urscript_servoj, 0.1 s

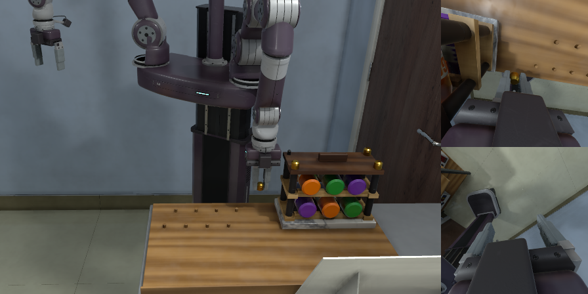R joints 65 19 8 112 0 41 -65, 214 -512 317, 0 0 -100, 0 -100 0, 94. L joints 35 37 32 124 0 -14 -5, 248 322 100, 0 0 -100, 52 -86 0, 21. Torso joints 882. Base. Camera 1273 692 752, -80 -40 -44, -46 89 4
servoj([1.1289, 0.3266, 0.1445, 1.9539, -0.0012, 0.7174, -1.1279]) # right
rq_move(0) # right
servoj([0.6169, 0.6508, 0.5635, 2.1591, 0.0057, -0.2364, -0.0810]) # left
rq_move(198) # left
set_torso([0.882])
set_base([0.000, 0.000, 0.0000])

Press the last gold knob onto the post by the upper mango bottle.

servoj([1.1292, 0.3264, 0.1444, 1.9539, -0.0005, 0.7179, -1.1288]) # right
servoj([0.6234, 0.4901, 0.5002, 2.2687, 0.0107, -0.1161, -0.0927]) # left
rq_move(255) # left
set_base([0.000, 0.000, -0.0002])
